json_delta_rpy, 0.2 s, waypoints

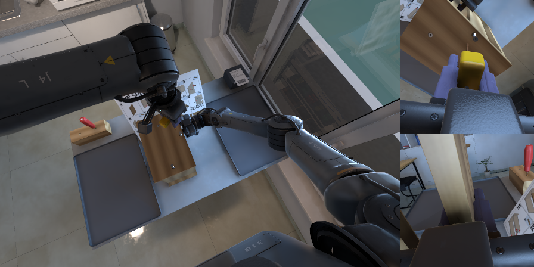R 506 11 221, 2 100 1, 100 -2 0, 20. L 444 -28 469, 0 0 -100, -85 -52 0, 26. Base. Camera 209 -21 962, 30 -13 -94, -40 -92 0

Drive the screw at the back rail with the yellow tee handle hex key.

{"right": {"position": {"x": -0.7, "y": 0.5, "z": -0.3}, "rotation": {"roll": -0.6, "pitch": 0.1, "yaw": 0.4}, "grip": 0.00}, "left": {"position": {"x": -4.8, "y": -3.4, "z": -1.0}, "rotation": {"roll": 0.0, "pitch": 0.0, "yaw": 8.5}, "grip": 0.00}, "base": {"forward": -0.1, "left": 0.0, "turn_left": 0.0}}
